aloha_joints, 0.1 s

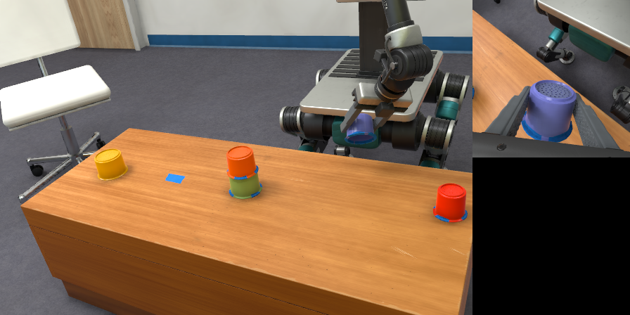R joints -13 79 15 74 -41 67 18, 448 71 517, -31 -52 -80, -57 77 -28, 66. Torso joints 54. Camera 1547 406 1118, -72 -48 -50, -48 87 -15
[-0.220, 1.380, 0.265, 1.294, -0.717, 1.172, 0.322, 0.52, 0.054]

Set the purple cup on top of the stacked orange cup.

[-0.273, 1.414, 0.209, 1.222, -0.796, 1.281, 0.205, 0.48, 0.054]
